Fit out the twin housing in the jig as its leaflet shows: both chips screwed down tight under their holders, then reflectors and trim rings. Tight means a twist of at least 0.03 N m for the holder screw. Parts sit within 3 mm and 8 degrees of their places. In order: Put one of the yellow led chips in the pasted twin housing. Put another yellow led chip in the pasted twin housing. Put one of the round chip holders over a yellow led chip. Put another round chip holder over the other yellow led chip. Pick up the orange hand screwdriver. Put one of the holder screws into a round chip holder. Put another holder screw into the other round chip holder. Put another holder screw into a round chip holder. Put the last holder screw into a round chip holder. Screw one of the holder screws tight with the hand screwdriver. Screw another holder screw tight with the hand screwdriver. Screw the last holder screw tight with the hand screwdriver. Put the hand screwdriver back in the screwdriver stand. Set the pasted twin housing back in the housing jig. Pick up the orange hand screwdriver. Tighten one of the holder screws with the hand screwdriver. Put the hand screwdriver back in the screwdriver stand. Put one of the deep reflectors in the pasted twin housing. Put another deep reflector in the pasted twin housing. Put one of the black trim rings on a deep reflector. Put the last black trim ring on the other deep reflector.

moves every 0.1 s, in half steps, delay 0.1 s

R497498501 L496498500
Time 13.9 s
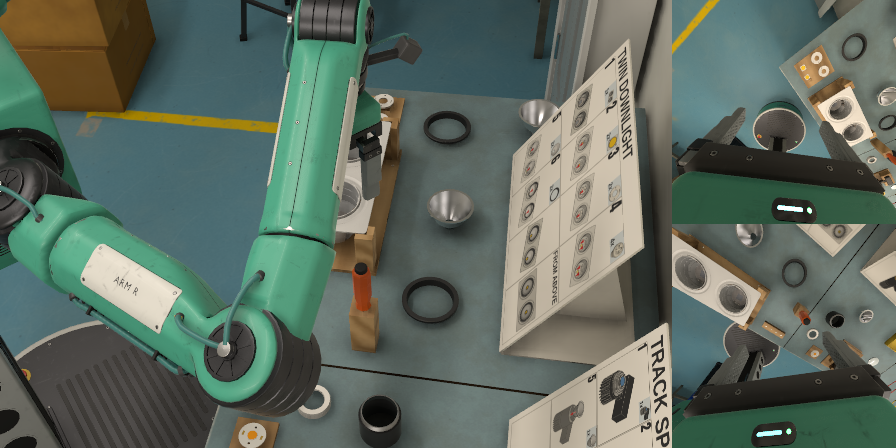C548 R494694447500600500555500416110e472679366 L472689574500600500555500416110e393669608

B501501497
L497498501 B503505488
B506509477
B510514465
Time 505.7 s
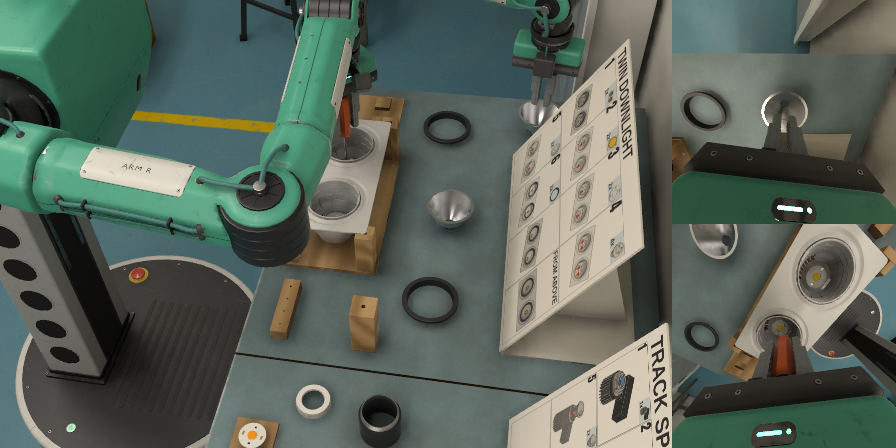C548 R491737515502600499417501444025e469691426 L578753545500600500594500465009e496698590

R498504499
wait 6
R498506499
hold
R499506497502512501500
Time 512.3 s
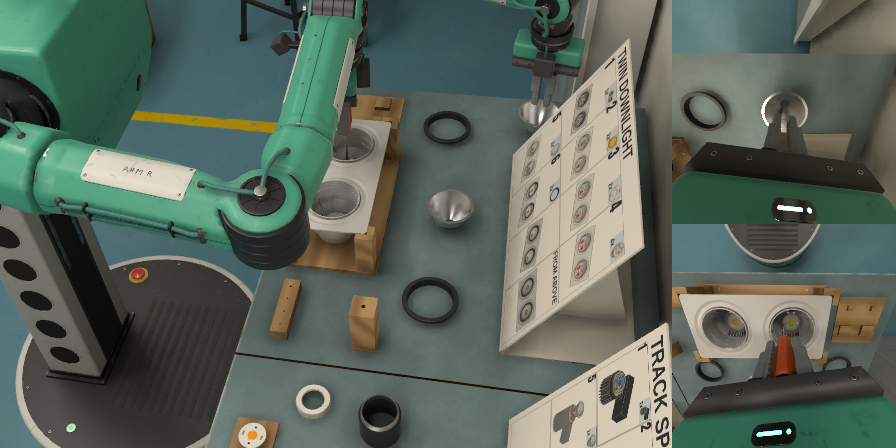C548 R491736515499600500492500600025e469693426 L578753545500600500594500465009e496698590

R499498497500412500500
R497498497501412498500
R496498499501414498500
R498496499500412500500
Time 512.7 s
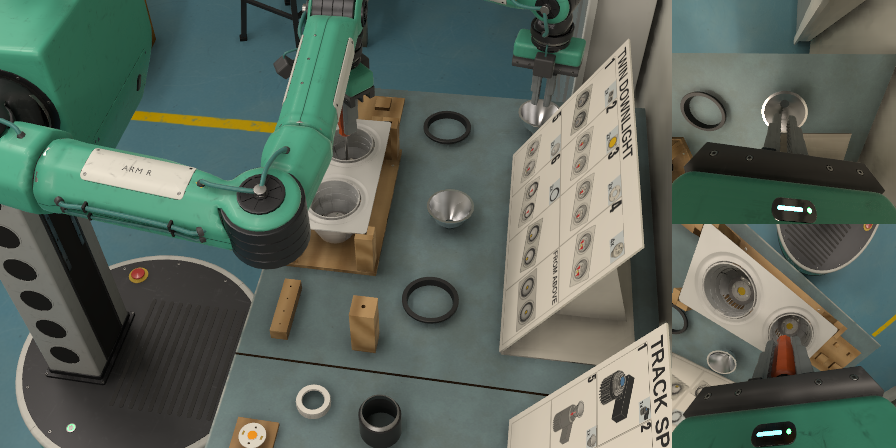C548 R491736515500600499434500575025e469692426 L578753545500600500594500465009e496698590

R498496499500412500500
R498498499500412500500
R498500499500414500500
R498498499500414500500
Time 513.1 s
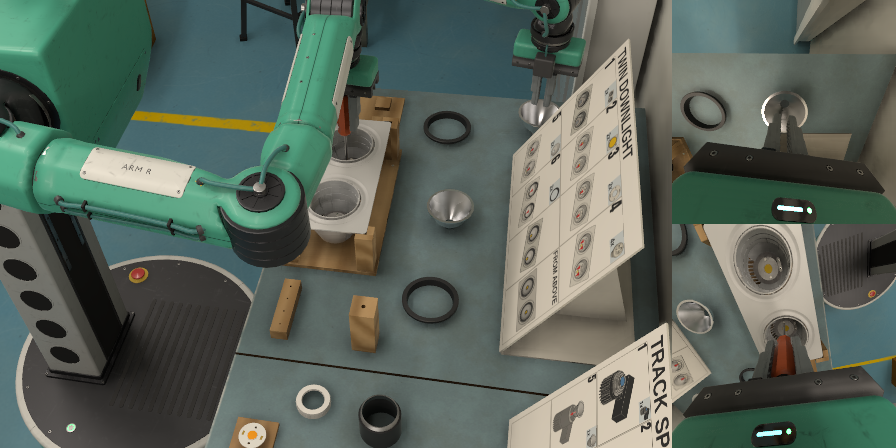C548 R491735515500600499402500521025e469691426 L578753545500600500594500465009e496698590

R498498499500412500500
R499498497500412500500
R499498497500414500500
R498498499500432500500
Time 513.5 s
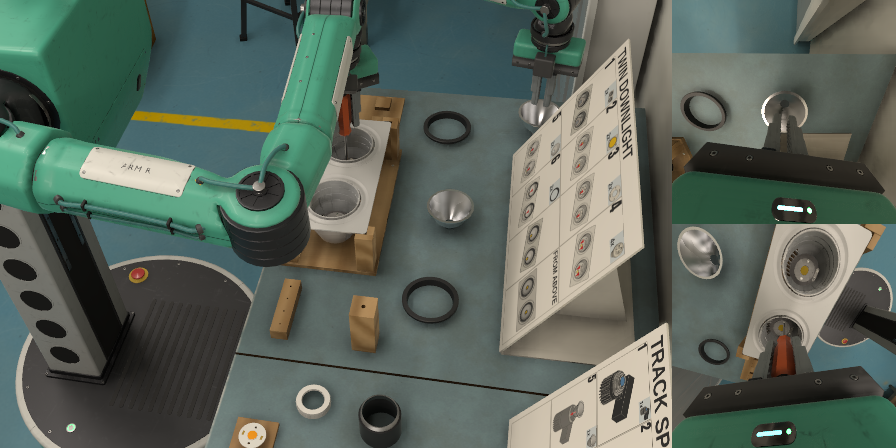C548 R492735515501600499409500458025e469691426 L577753545500600500594500465009e496698590

R496498499500466500500
hold
hold
R498498499
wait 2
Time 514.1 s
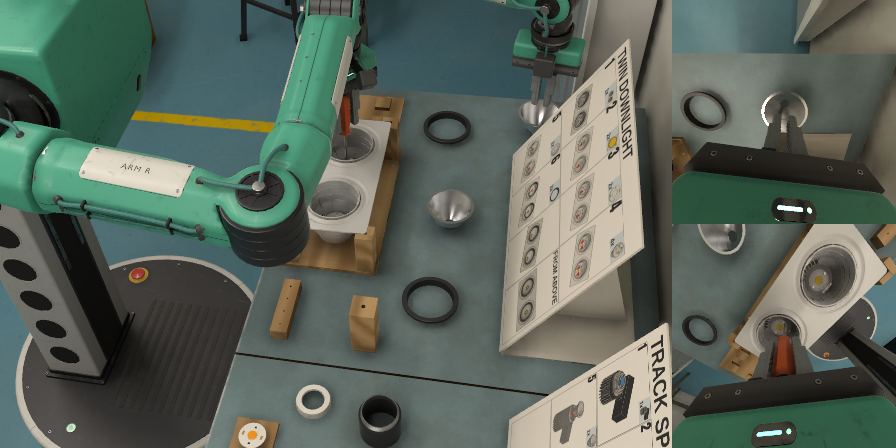C548 R492735515501600499421500438025e469691426 L578753545500600500594500465009e496698590

hold
R498500499
R498502499
R498504499
R498504499
R498504499
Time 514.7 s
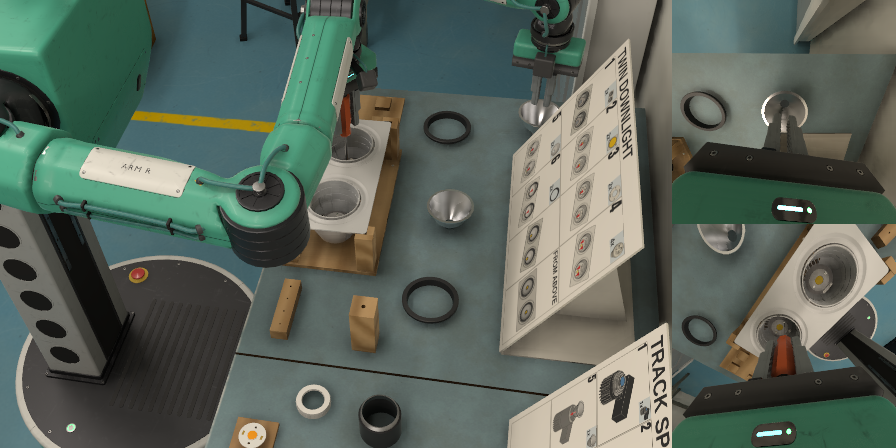C548 R492736515501600499421500438025e469691426 L578753545500600500594500465009e496698590

R498502499
R496502499
R496504499
hold
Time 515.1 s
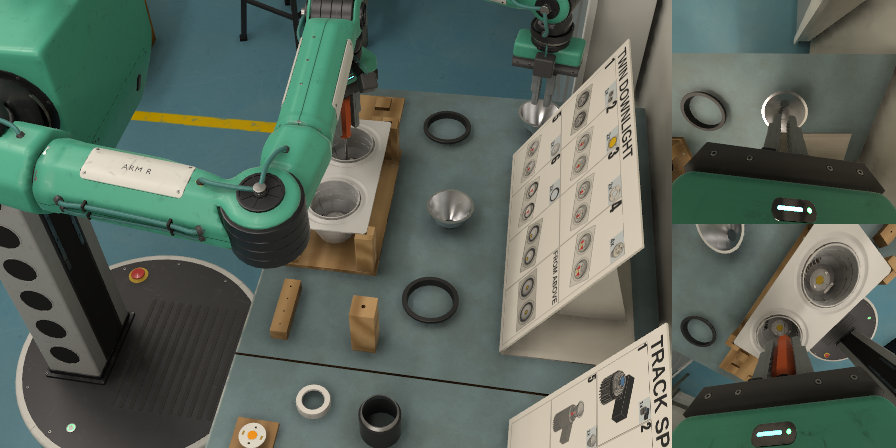C548 R492737515501600499421500438025e469692426 L577753545500600500594500465009e496698590

R498504499500500500500
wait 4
R496506499
R498506499500504500500
R498506499500522500500
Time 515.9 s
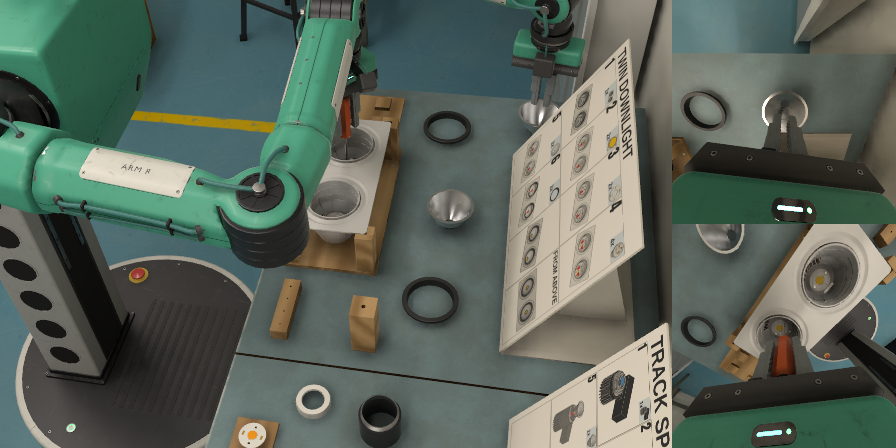C548 R492737515501600499421500438025e469692426 L577753545500600500594500465009e496698590

R496506499500542500500
R498506499500554500500
R498506499500556500500
R498506499500556500500
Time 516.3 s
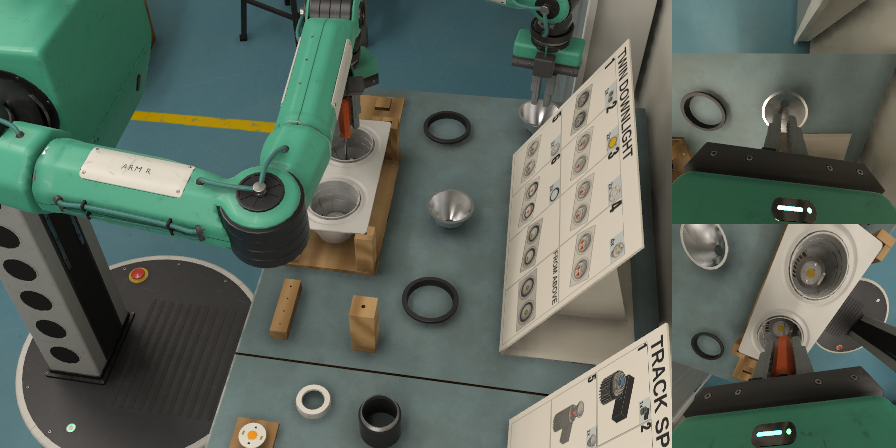C548 R492737515501600499408500460025e469692426 L577753545500600500594500465009e496698590

R496506499501556498500
R498506499500554500500
R499506497502556501500
R498506499500556500500
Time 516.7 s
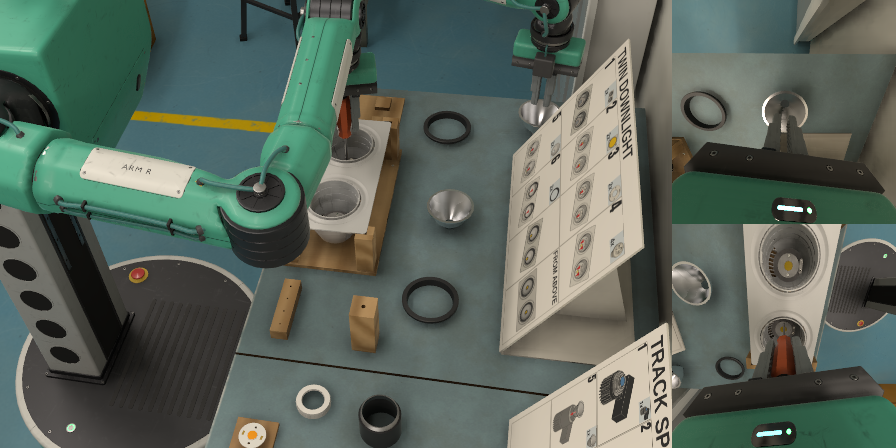C548 R492737515501600498400501499025e469692426 L577753545500600500594500465009e496698590

R496506499501556498500
R498506499500556500500
R498506499500556500500
R498506499500556500500
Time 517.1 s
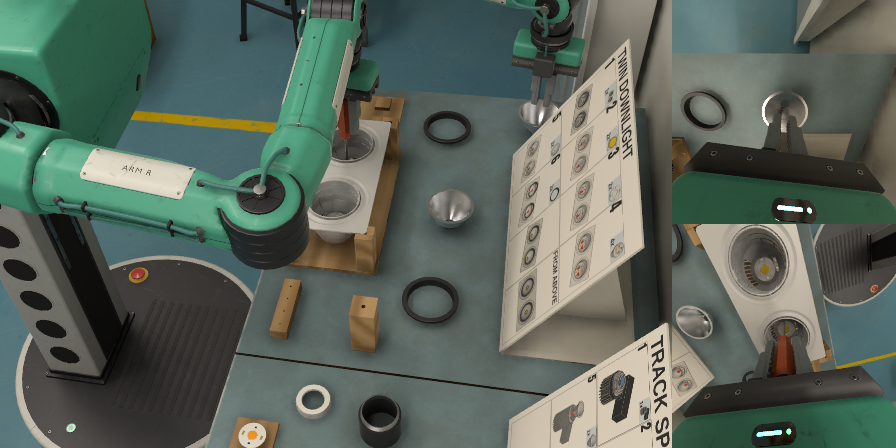C548 R491737515500600499407500538025e469693426 L577753545500600500594500465009e496698590

R498506499500554500500
R498506499500554500500
R496506499501556498500
R496506499501556498500
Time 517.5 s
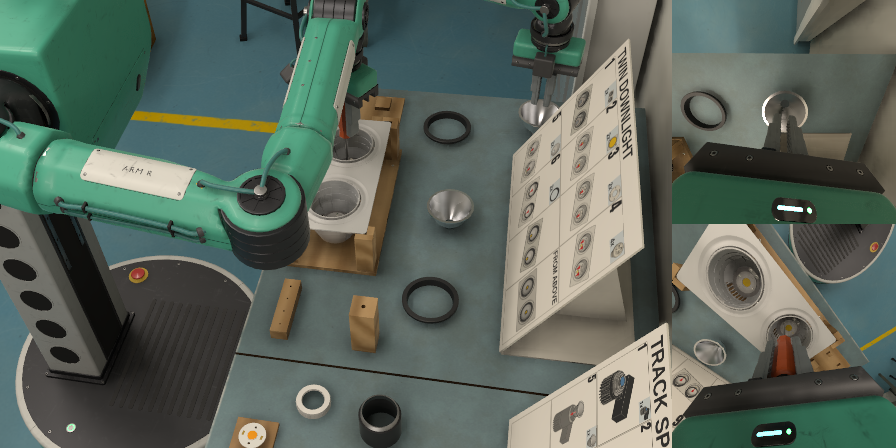C548 R492737515499600499429500571025e469693426 L577753545500600500594500465009e496698590

R498506499500556500500
R498506499500556500500
R498508499500556500500
R498506499500556500500
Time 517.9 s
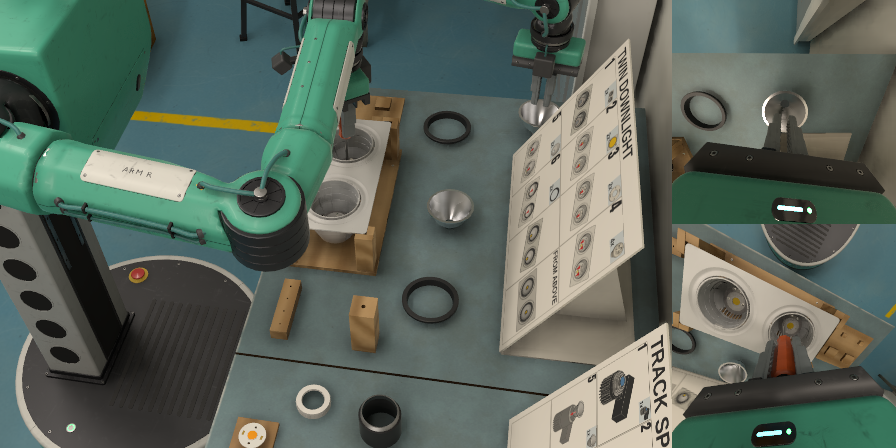C548 R491737515499600499463500593025e469693426 L577753545500600500594500465009e496698590

R498506499500556500500
R498506499500556500500
R498506499500556500500
R498506499500556500500
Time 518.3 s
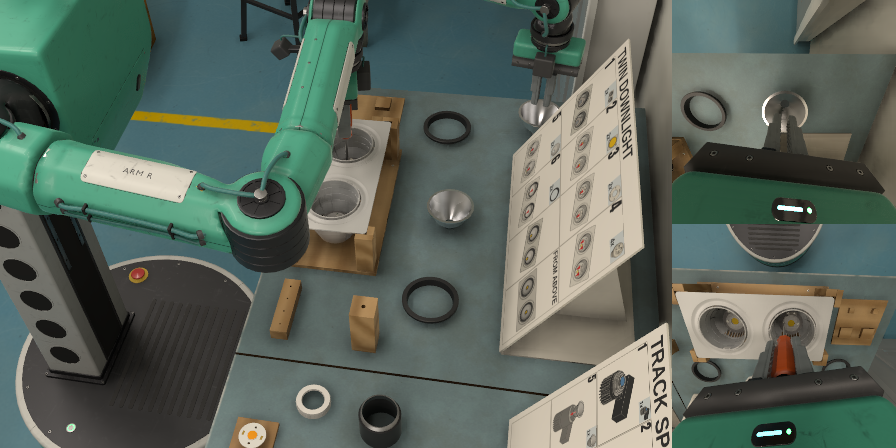C548 R491737515499600500503500600025e469694426 L577753545500600500594500465009e496698590

R498506499500554500500
R498506499500554500500
R496506499501556498500
R496506499501556498500
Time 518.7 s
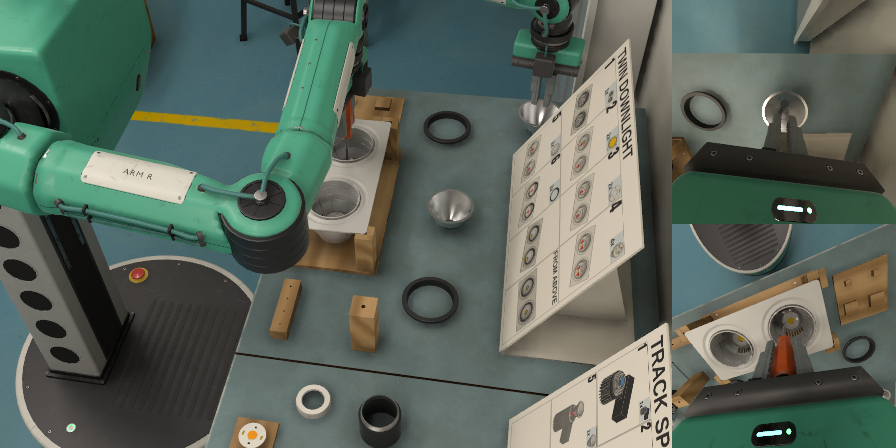C548 R491737515499600500541500591025e469694426 L577753545500600500594500465009e496698590

R499508497502556501500
R499506497502556501500
R498504499500552500500
R498498499
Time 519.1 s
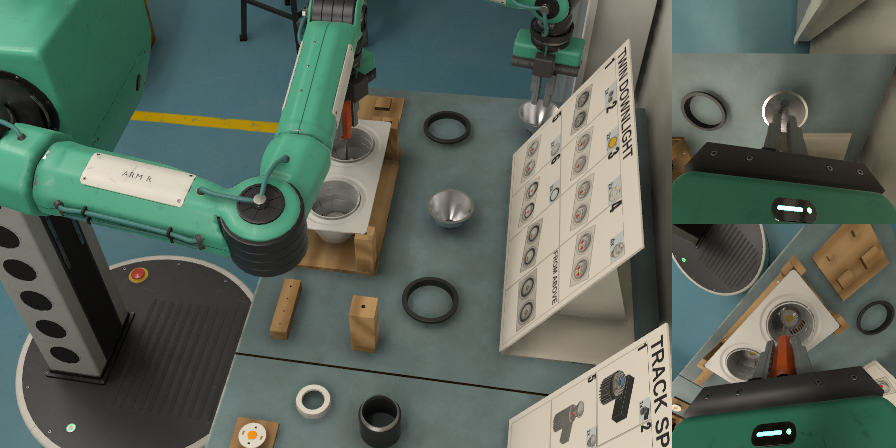C548 R491737515500600502574499568025e468695425 L577753545500600500594500465009e496698590

R496496499500506500500
R496496499500494500500
R498496499500492500500
R498494499500494500500
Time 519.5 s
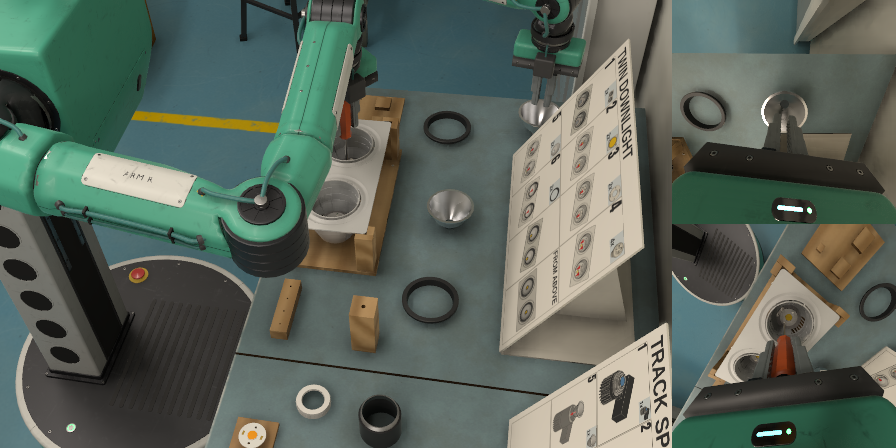C548 R491737515500600501580500560025e468695425 L578753545500600500594500465009e496698590

R498494499
R498494499
R498494499
hold
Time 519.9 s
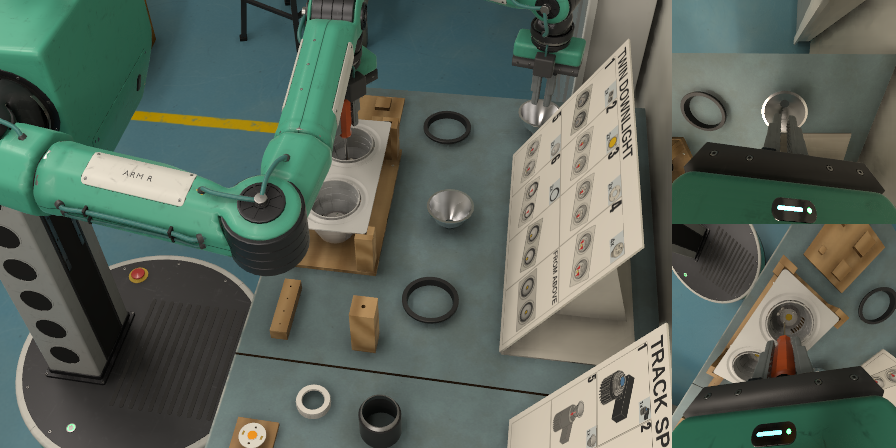C548 R491736515499600501579500562025e469695425 L578753545500600500594500465009e496698590

hold
hold
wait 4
R498498499500480500500
R498498499500446500500
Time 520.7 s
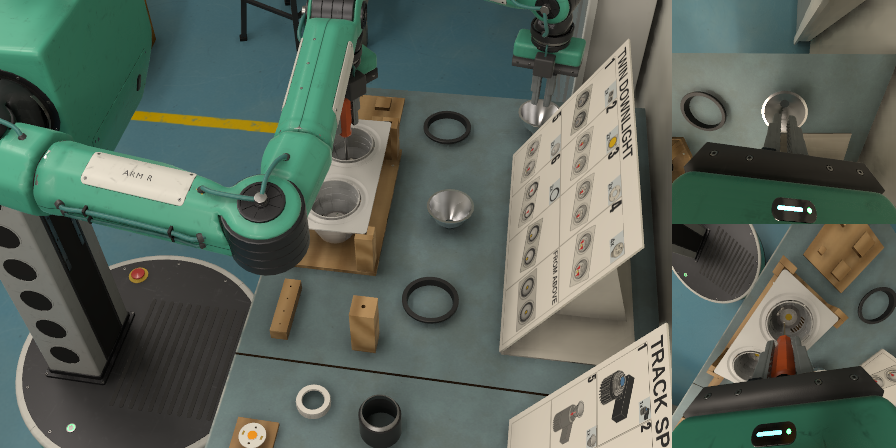C548 R491736515499600501578500563025e469694425 L577753545500600500594500465009e496698590

R498498499500422500500
R498498499500414500500
R497498497501414498500
R497498497501412498500
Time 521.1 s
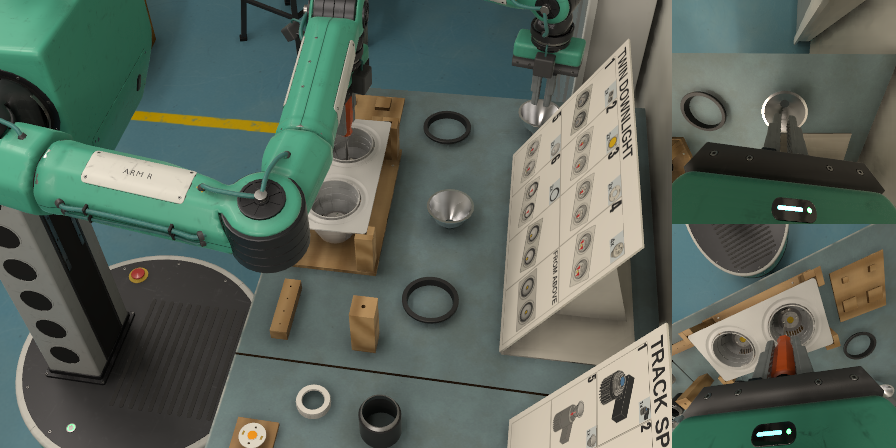C548 R491736515499600501533500594025e469694426 L578753545500600500594500465009e496698590

R497498501498414499500
R497498501498414499500
R498498499500414500500
R497498497500414500500
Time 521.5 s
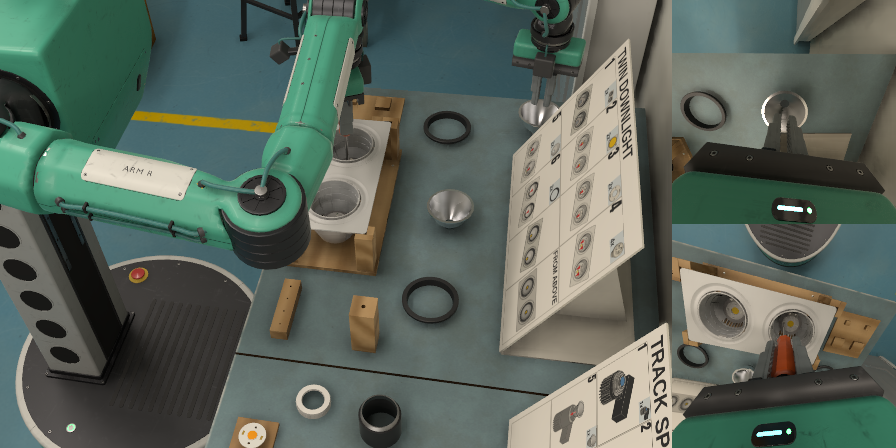C548 R491736515499600499470500595025e469693426 L578753545500600500594500465009e496698590

R497498497500412500500
R498498499500412500500
R498498499500414500500
R498498499500412500500
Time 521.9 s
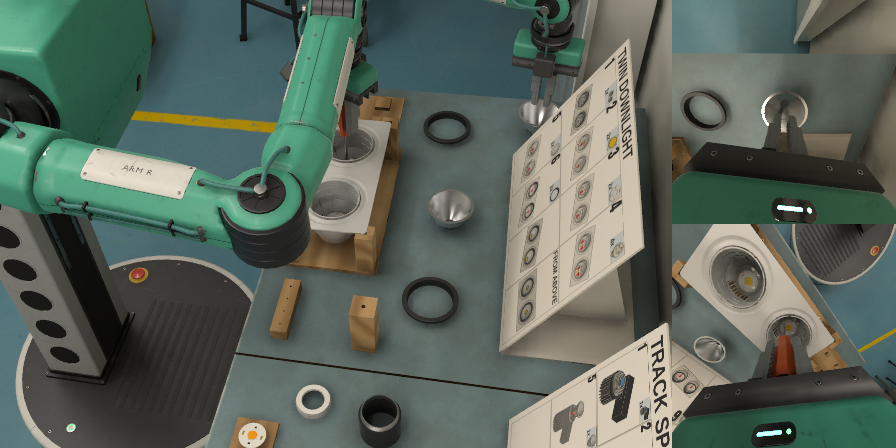C548 R491736515499600499419500559025e469692426 L577753545500600500594500465009e496698590

R498498499500412500500
R498498499500412500500
R498498499500414500500
R498498499500414500500
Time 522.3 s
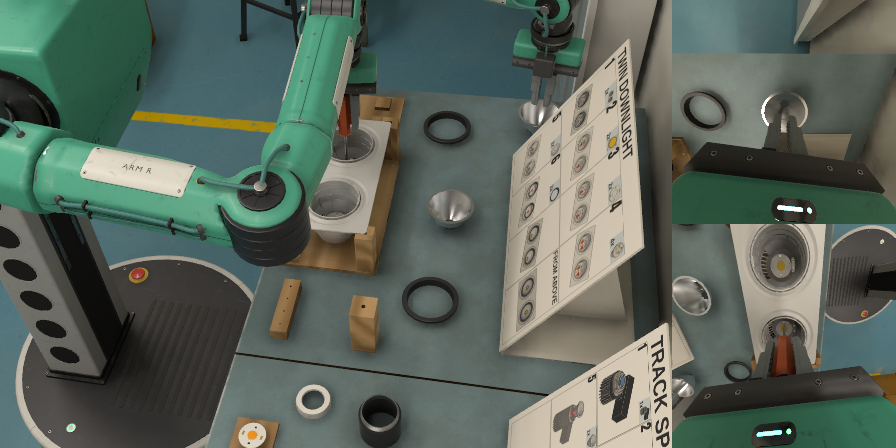C548 R491736515500600498400500498025e469691427 L578753545500600500594500465009e496698590

R498498499500414500500
R496498499500412500500
R496498499500432500500
R498498499500466500500
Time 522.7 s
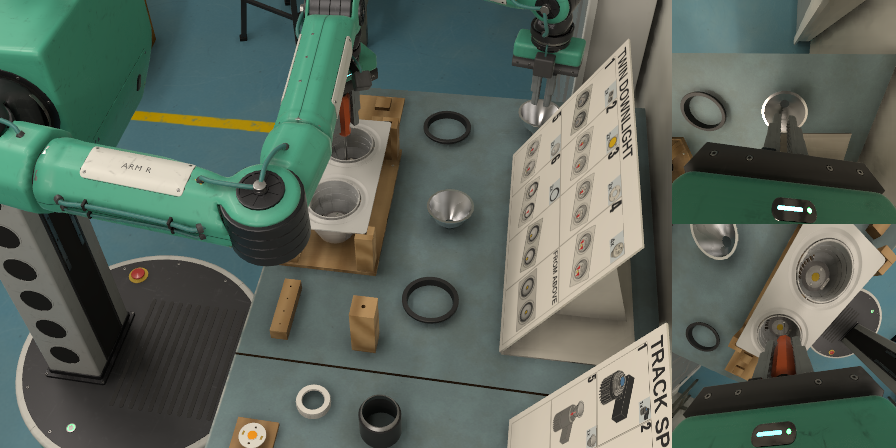C548 R491736515501600499420500439025e469691426 L578753545500600500594500465009e496698590

hold
hold
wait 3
R496500499
R496504499
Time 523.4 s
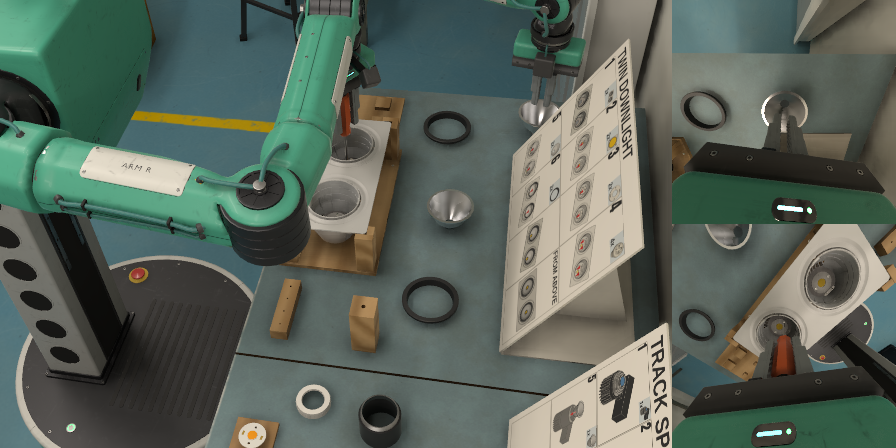C548 R492736515501600499426500433025e469691426 L577753545500600500594500465009e496698590

R499504497
R499504497
R498502499
R498502499
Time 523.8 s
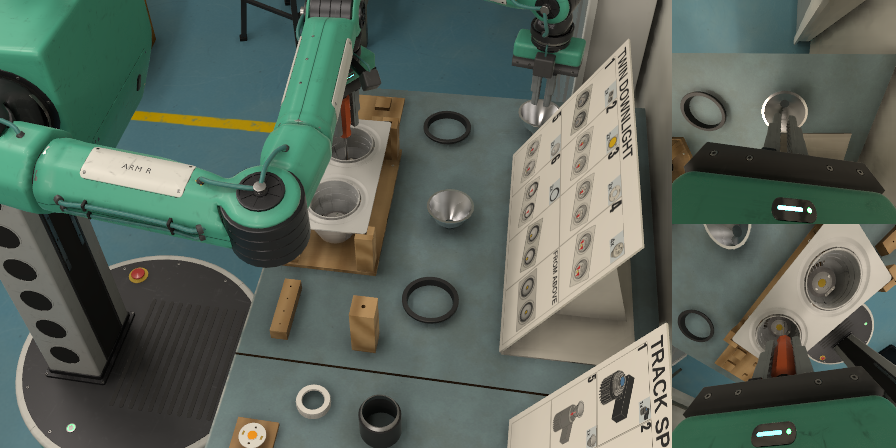C548 R492737515501600499426500433025e469691426 L578753545500600500594500465009e496698590

R496504499
hold
hold
R498502499
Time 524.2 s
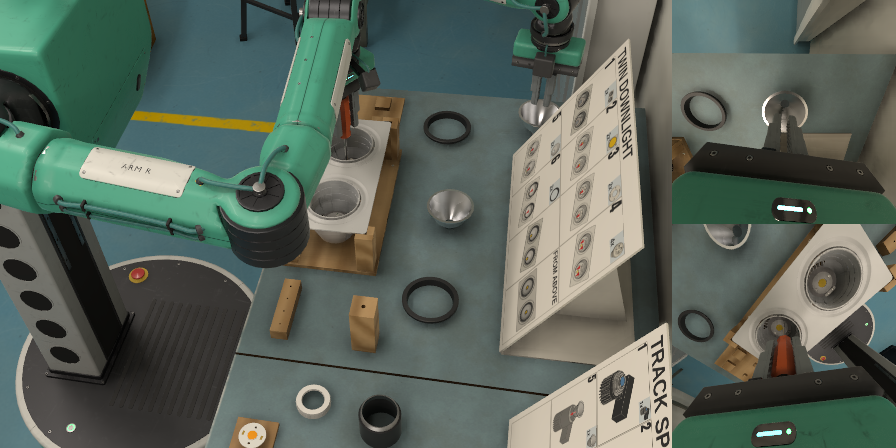C548 R491737515502600499426501433025e469691426 L577753545500600500594500465009e496698590

hold
R498504499
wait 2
R498506499
R498506499500512500500
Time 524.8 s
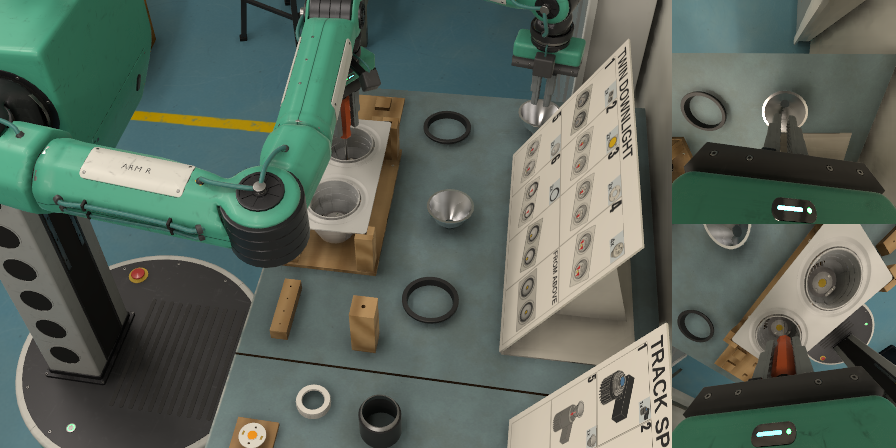C548 R492737515501600499426500433025e469691426 L577753545500600500594500465009e496698590

R498506499500534500500
R499506497502550501500
R499506497502554501500
R496506499501554498500
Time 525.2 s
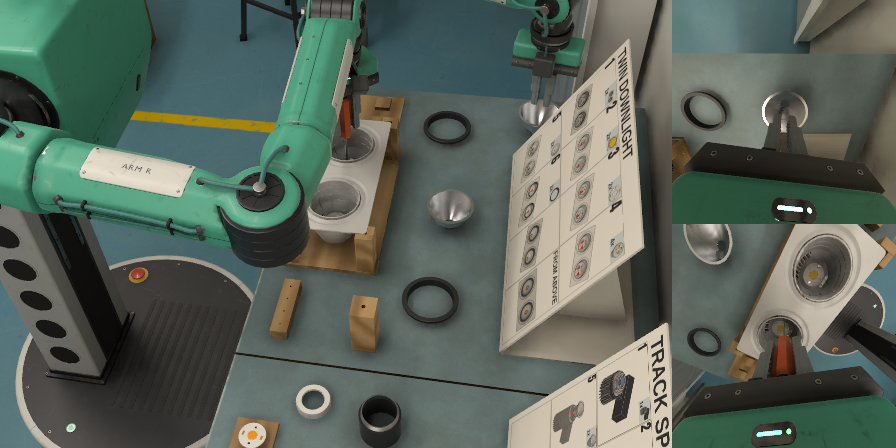C548 R492737515501600499411500454025e469692426 L577753545500600500594500465009e496698590

R494506498501556498500
R498506499500556500500
R500506500499556502500
R496506499500556500500
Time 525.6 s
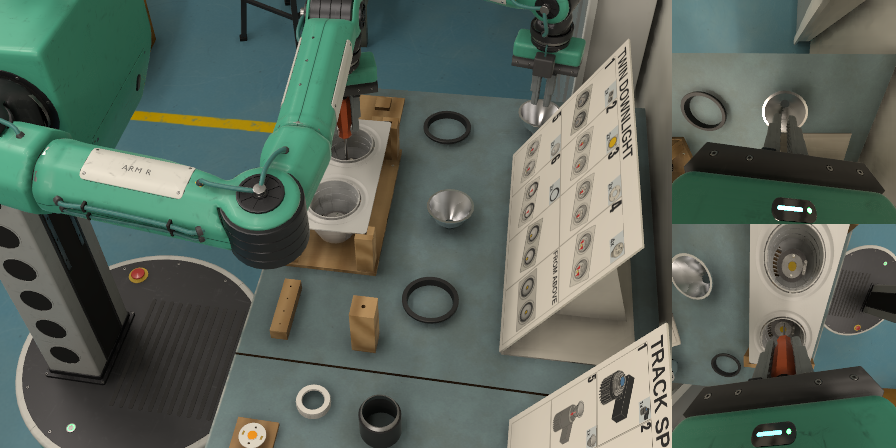C548 R492737515500600498400500492025e469692426 L577753545500600500594500465009e496698590

R496506499501556498500
R498506499500554500500
R497506497502556501500
R498506499500556500500
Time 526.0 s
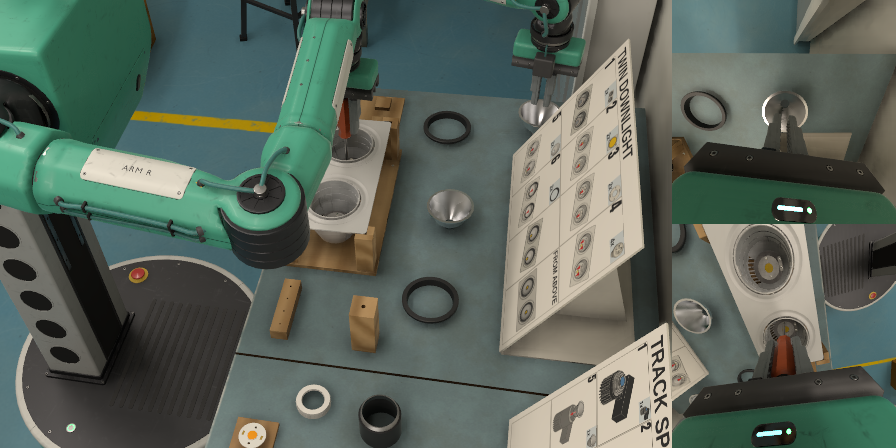C548 R491737515500600498405500531025e469693426 L577753545500600500594500465009e496698590

R498506499500556500500
R498506499500556500500
R498506499500554500500
R498508499500556500500
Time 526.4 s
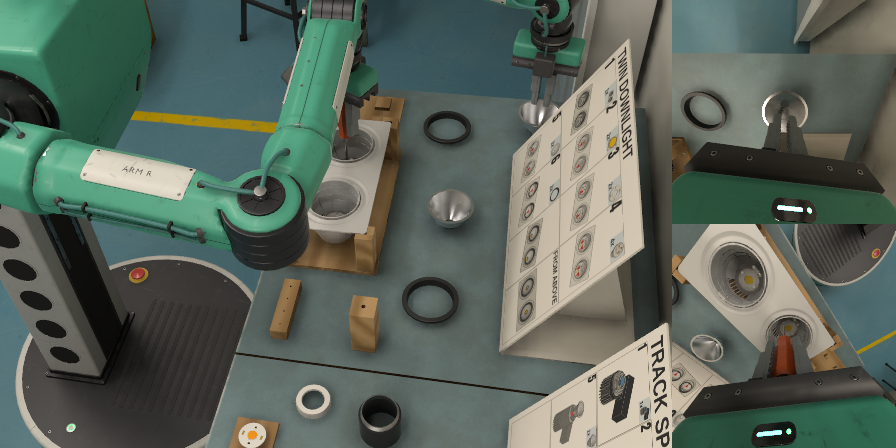C548 R491737515500600499425500566025e469693426 L577753545500600500594500465009e496698590

R498506499500556500500
R498506499500556500500
R498506499500556500500
R498506499500556500500
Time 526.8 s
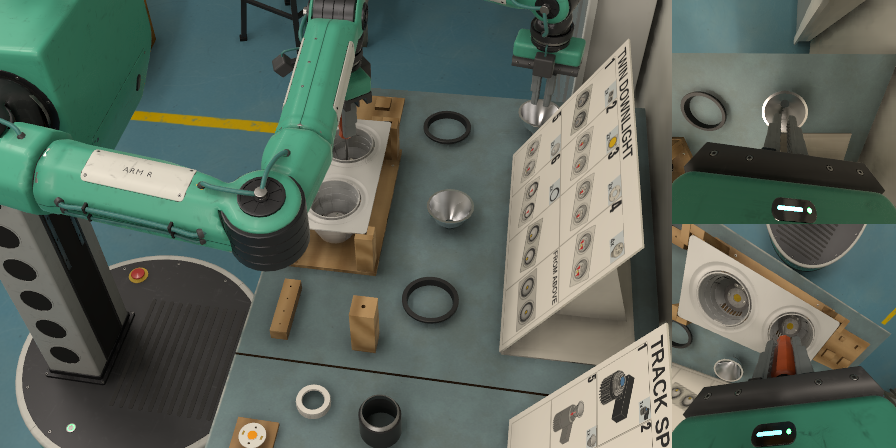C548 R491737515499600499457500590025e469694426 L577753545500600500594500465009e496698590

R498506499500554500500
R498506499500556500500
R496506499501556498500
R496508499501556498500
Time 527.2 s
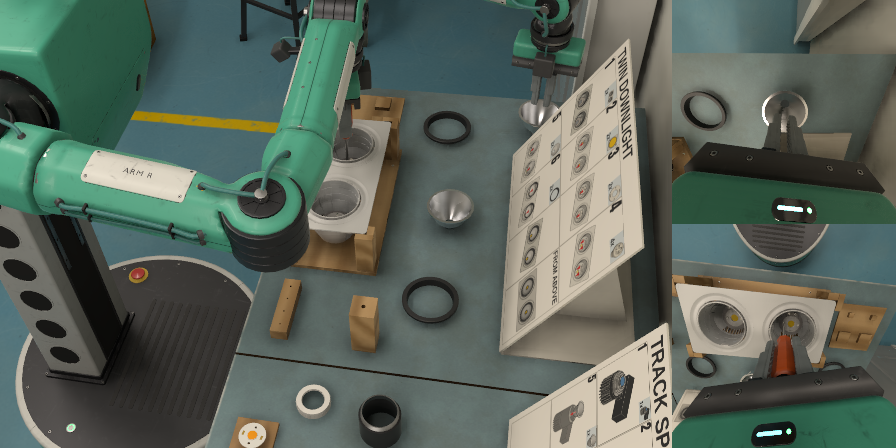C548 R491737515499600500496500600025e469694426 L577753545500600500594500465009e496698590

R499506497502556501500
R499506497502556501500
R498506499500556500500
R498508499500548500500
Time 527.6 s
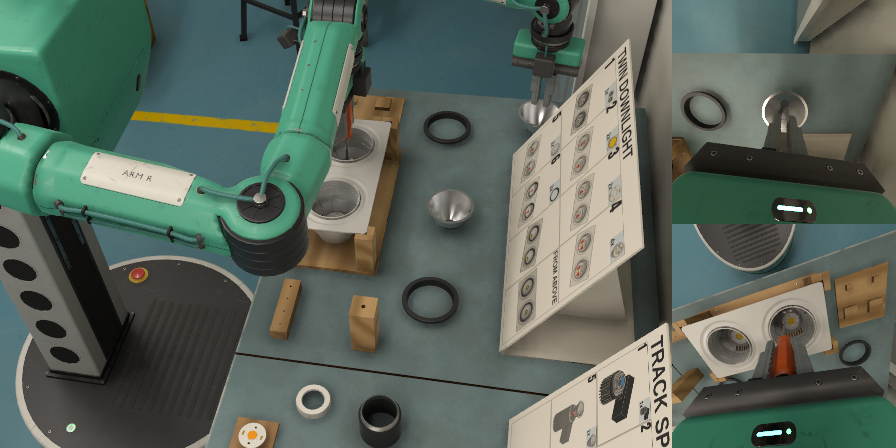C548 R491737515499600501535499594025e469695425 L577753545500600500594500465009e496698590

R498506499500534500500
R498506499500524500500
R498506499500518500500
R498508499500518500500
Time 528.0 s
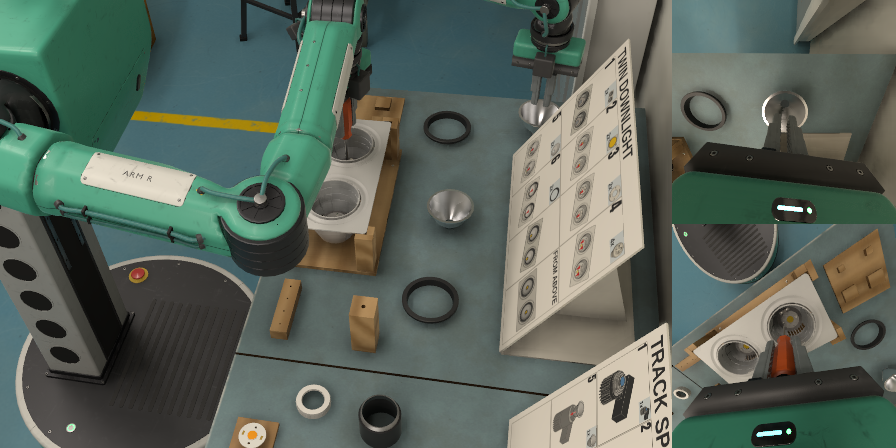C548 R491737515500600501556499583025e469695425 L577753545500600500594500465009e496698590

R498508499500520500500
R500506500499520502500
R500506500499518502500
R498508499500518500500
